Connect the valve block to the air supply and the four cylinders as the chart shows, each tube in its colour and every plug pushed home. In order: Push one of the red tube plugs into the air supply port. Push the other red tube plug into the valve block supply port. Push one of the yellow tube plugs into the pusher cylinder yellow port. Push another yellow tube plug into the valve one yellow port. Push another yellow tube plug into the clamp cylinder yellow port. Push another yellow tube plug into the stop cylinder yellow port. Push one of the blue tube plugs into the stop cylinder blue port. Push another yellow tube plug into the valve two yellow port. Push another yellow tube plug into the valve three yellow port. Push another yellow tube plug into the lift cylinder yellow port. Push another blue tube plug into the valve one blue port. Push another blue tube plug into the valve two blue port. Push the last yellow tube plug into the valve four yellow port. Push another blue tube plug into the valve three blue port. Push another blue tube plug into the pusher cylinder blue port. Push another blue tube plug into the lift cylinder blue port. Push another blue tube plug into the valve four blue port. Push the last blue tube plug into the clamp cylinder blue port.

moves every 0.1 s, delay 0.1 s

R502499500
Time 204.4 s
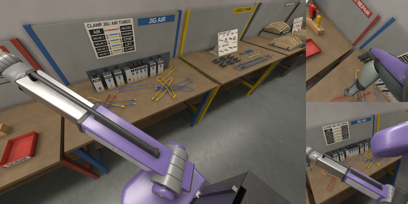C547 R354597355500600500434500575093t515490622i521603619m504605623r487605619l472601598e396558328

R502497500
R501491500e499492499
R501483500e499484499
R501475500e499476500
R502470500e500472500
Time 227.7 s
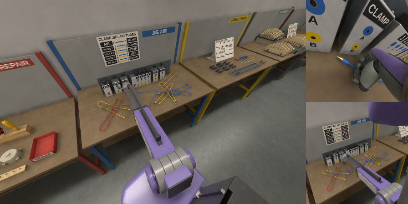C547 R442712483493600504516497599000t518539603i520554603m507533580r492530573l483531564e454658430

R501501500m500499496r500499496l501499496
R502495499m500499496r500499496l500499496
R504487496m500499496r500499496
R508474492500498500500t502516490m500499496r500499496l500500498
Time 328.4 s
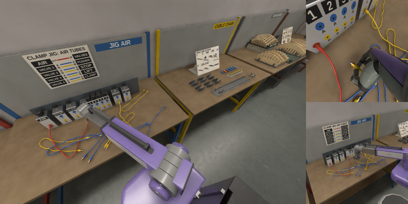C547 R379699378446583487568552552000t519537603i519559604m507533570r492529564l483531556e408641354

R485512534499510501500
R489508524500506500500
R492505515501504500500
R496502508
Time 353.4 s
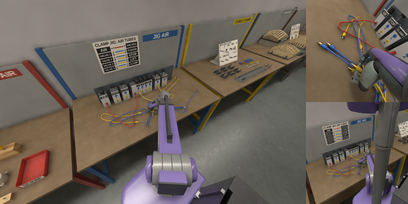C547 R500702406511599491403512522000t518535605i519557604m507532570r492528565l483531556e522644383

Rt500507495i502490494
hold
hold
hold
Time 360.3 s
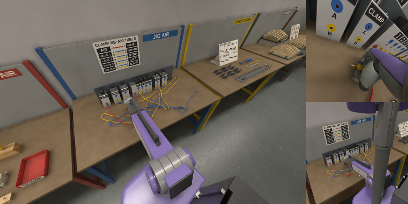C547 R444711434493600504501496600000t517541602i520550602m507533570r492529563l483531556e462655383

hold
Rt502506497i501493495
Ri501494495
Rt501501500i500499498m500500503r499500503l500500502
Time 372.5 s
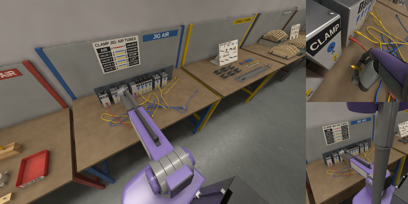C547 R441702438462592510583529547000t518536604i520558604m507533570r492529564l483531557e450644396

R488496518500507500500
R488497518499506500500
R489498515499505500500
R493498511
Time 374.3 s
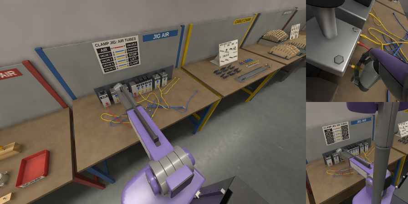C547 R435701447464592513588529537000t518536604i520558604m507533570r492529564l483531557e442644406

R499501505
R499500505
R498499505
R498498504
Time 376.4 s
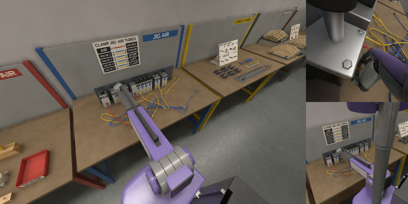C547 R434702450464592513588529537000t517536604i519558604m507533570r492529564l483531557e441644408

R498498504497501499500
R498499503499503500500
R498500503502502501500
R498500504503499501500
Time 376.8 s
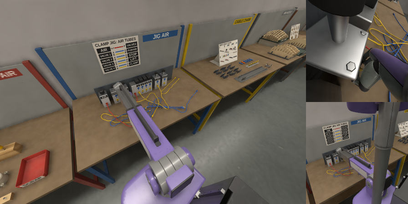C547 R434701450465593512589529535000t517536604i519558604m507533570r492529564l483531557e440644409

R498500504503496502500
R499500504503495502500
R499500503503498502500
R498500503502502501500
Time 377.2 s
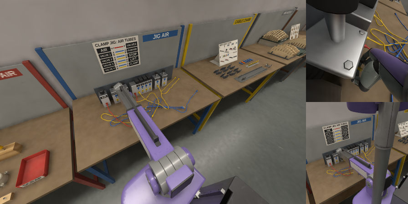C547 R434702450462592514587530540000t517536604i519558604m507533570r492529564l483531557e442645408

R497499503500503500500
R498499503497501498500
R498498503
hold
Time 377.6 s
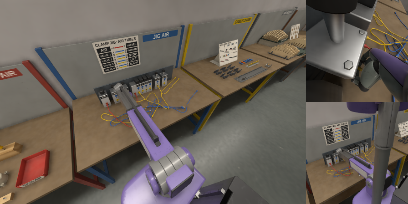C547 R433702451463592514588529537000t517536604i519558604m507533570r492529564l483531557e441644409

hold
R501499500
R503499497
R503499496
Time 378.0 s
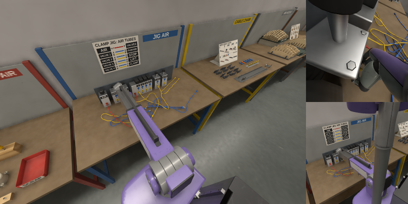C547 R433702450463592514588529537000t518536604i519558604m507533570r492529564l483531557e441644408

hold
hold
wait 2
R501499499
hold
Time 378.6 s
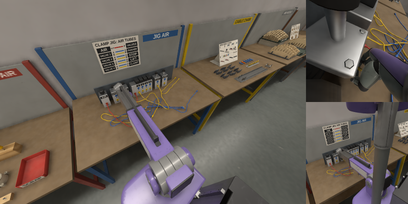C547 R434702450464592513588529538000t519536604i519558604m507533570r492529564l483531557e441644407

hold
hold
R501499500
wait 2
R501499499
Rt501510495i502488492r500500499
R502498498t501503499i501496498l501500500
R502497497t500499500i499500500r499500500l499500500
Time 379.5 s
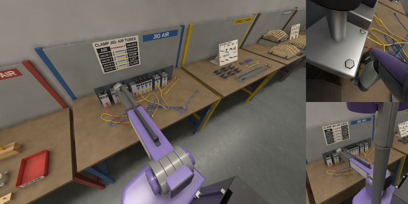C547 R434702450464592513588529537000t519536604i521559604m507533570r492529564l483531556e441644408

Ri499500500r499500500l499500500
Rt500499499i500500499r500500499l500500501
Rt500499499i500500499r501500500l501500500
Rt500496501i499503500
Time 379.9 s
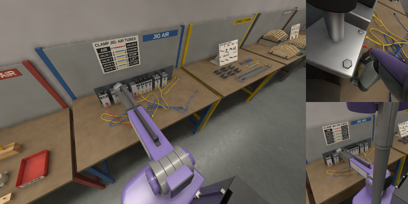C547 R434701449464592513588529537000t519534604i520561605m507533570r492529564l482531556e441644407

Rt499493499i499507500m500501506r500500503l501499504
Rt498492500i497510500m500501511r499501507l500500508
Rt498495499i498507500m499502511r499501505l500500506
Ri499502500m499503510r499500503l500501509
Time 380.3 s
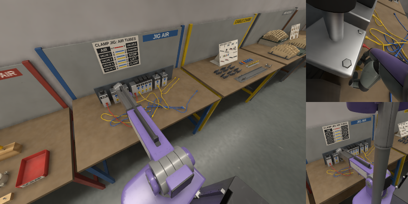C547 R434701449464592513588529537011t518526604i517570605m507534579r492529570l482531562e441644407

Rm500501503r500502505l500501505
Rm500501503r500502505l500501505
Rm500501503r500501503l500502504
R501497499r500501503l500501502
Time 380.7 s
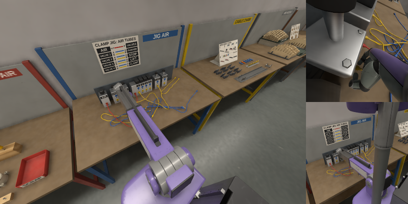C547 R434701449464592513588529537012t517526604i517569605m507535584r492531576l482532568e441644407

R502490498l500501502
R505481496500499500500
R511472491500497500500l500500502
R520467487500493499500
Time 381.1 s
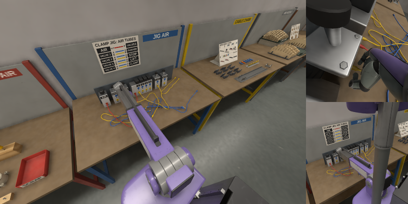C547 R435696448463592513587529539012t517526604i517569605m506536586r492532578l482533569e443639406

R533471489499485497500
R544478494499478496500
R550485498499474495500
R550489498500473495500
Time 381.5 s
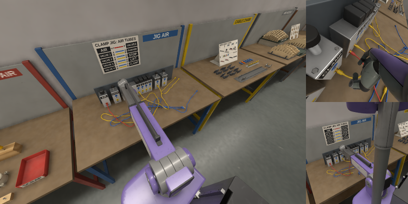C547 R450687445466594503577526558012t517526604i517569605m506536586r492532578l482532570e458631401

R550495498501472494500
R548502498501473495500
R545508499501475495500
R539510499501479496500
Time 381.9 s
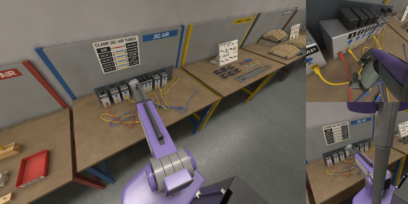C547 R467687444473596493554521582012t517526604i517569605m506536586r492532578l482532570e477632399

R530509499501484497500
R522507499501489498500
R512503499501494499500
hold
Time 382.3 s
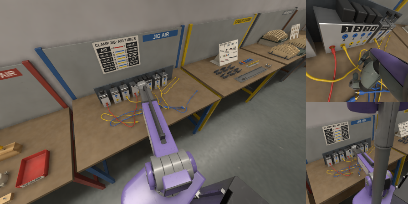C547 R477690444477597490540519590012t517526604i517569605m506536586r492532578l482532570e486634398

hold
hold
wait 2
B499503500
B495512500
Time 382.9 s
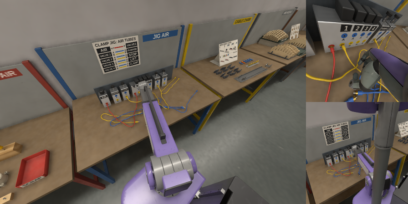C547 R477690444477597490540519590012t517526604i517569605m506536586r492532578l482532570e486634398

R500499499 B489525500
B483537500
B479547500
B477553500
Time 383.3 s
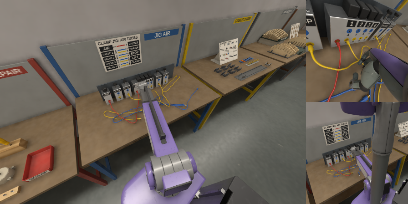C547 R478688442477597490539519590012t517526604i517569605m506536586r492532578l482532570e488632396

B475557500
B475557500
B477552500
B479547500
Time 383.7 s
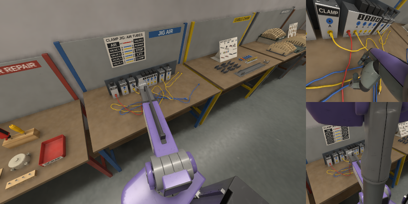C547 R474690440477597490539519590012t517526604i517569605m506536586r492532578l482532570e485634394

B483537500
B488526500
B495513500
hold
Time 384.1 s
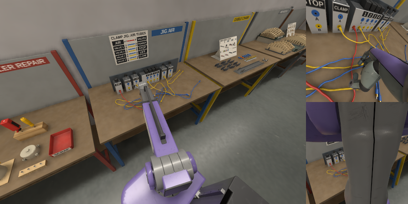C547 R478687443477597490540518590012t517526604i517569605m506536586r492532578l482532570e488631398

hold
hold
hold
R507500502501495499500
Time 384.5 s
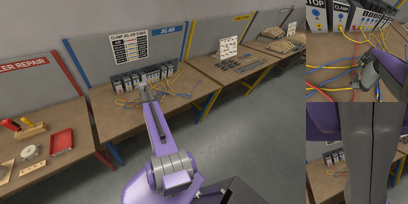C547 R478687443477597490540519590012t517526604i517569605m506536586r492532578l482532570e488631398

R514502506501490498500
R524503511502483497500
R529504514502479497500
R534505516503476497500
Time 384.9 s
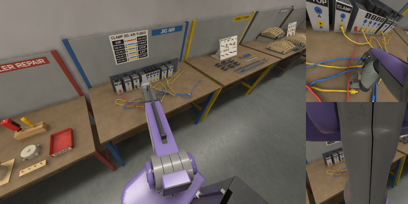C547 R486689447482598488523516596012t517526604i517569605m506536586r492532578l482532570e496633401

R536507517504475496500
R537509517504474496500
R537510517504474497500
R534510515504477498500
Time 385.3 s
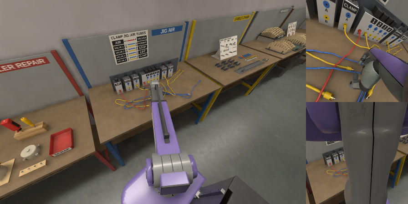C547 R499692454491599488491511599012t517526604i517569605m506536586r492532578l482532570e511636407

R529509513504480498500
R523507510504484498500
R517505508503488499500
R509503504
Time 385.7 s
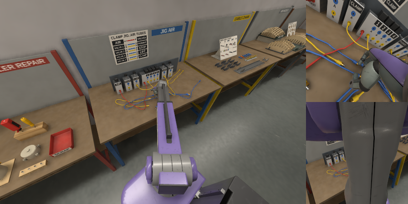C547 R508695458495599491470507595012t517526604i517569605m506536586r492532578l482532570e522639412

R504501502
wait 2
R500499499
hold
R499499498
hold
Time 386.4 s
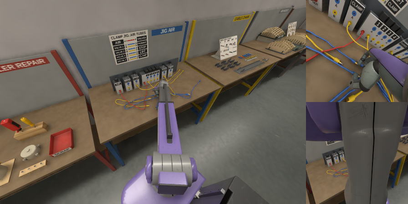C547 R510695459495600491468507594012t517526604i517569605m506536586r492532578l482532570e523640413

hold
hold
R499501499500499500500t500501500i500499500
R497506498t500502500r500499500
R494512498500498500500t501505499i501495498m500499498r500499497l501500498
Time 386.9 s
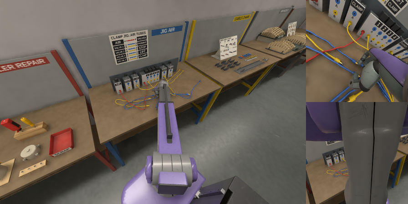C547 R509696458496600491467507594012t517526604i517569605m506536586r492532578l482532570e523641413

R491517498500497500500t500501500i500499500m500500501r499500500l501500500
R490520498500496500500t500504499i500496499m500500499r500499498l501500499
R492520498t500499501i500501501m500501502r500500501l500500502
R495518498500498500500i500501501m500501501
